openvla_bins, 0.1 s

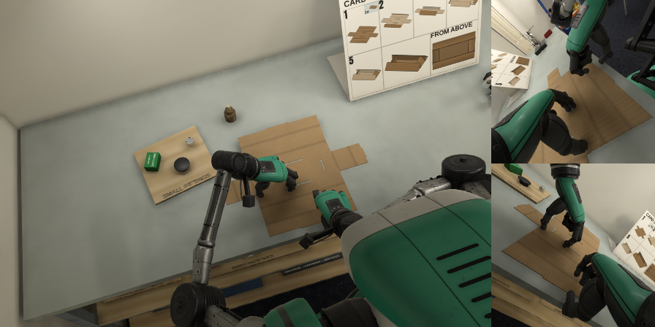R 200 136 1132, 5 39 92, -27 -88 39, 18, tips 17 24 106, 17 70 108, 6 44 74, -10 40 66, -21 39 60. L 82 72 1179, 9 48 87, -96 28 -5, 65, tips 15 -6 124, 23 -85 125, 6 -85 124, -10 -41 65, -21 -39 59. Base. Camera 1082, -10 -49 -87

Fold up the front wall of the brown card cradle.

128 129 129 128 128 128 47 128 128 128 128 128 128 128 128 128 128 128 128 128 128 128 128 128 128 128 128 128 168 128 128 128 128 128 128 128 128 128 128 128 128 128 128 128 128 128 128
